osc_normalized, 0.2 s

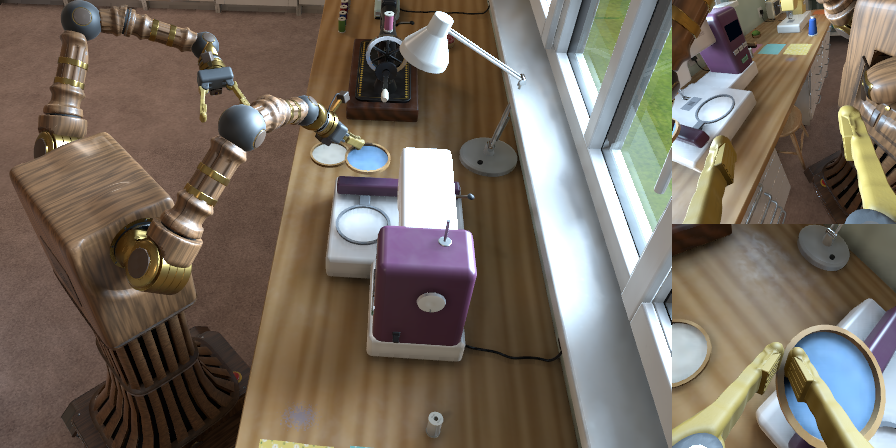R 677 -122 940, 69 -17 -70, -18 -98 7, 4. L 406 69 1058, -32 -86 -39, -95 31 9, 100. Camera -211 -1086 1954, 45 54 -71, 76 -65 0

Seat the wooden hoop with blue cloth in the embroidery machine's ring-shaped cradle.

[-0.244, -0.173, -0.012, 0.014, -0.014, 0.005, 1.00, 0.000, 0.000, 0.000, 0.000, 0.000, 0.000, -1.00]
